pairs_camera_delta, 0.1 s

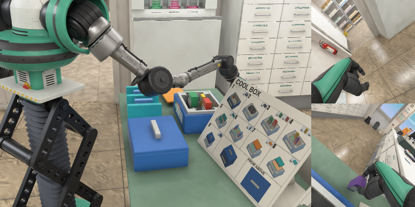R 357 -5 1269, -3 91 42, 96 -10 26, 13, tips 14 27 124, 15 67 125, 6 44 68, -10 40 60, -21 40 55. L -625 -267 1685, -1 91 41, 17 40 -90, 11, tips 16 -28 124, 15 -66 126, 6 -43 74, -10 -40 66, -21 -40 60. Base. Camera 630, 1 -91 -41

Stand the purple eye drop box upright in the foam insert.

R: position x=+8 y=-36 z=+10 rotation rx=+0.7 ry=-13.3 rz=-3.8 grip=-13 thumb thumb_x=+7 thumb_y=+30 thumb_z=-11 index index_x=+5 index_y=-29 index_z=-11 middle middle_x=+0 middle_y=+0 middle_z=-3 ring ring_x=+0 ring_y=+1 ring_z=-3 little little_x=+0 little_y=+0 little_z=-1 | L: position x=+0 y=+0 z=+0 grip=-1 thumb thumb_x=+0 thumb_y=+0 thumb_z=+0 index index_x=+0 index_y=+0 index_z=+0 middle middle_x=+0 middle_y=+0 middle_z=+0 ring ring_x=+0 ring_y=+0 ring_z=+0 little little_x=+0 little_y=+0 little_z=+0
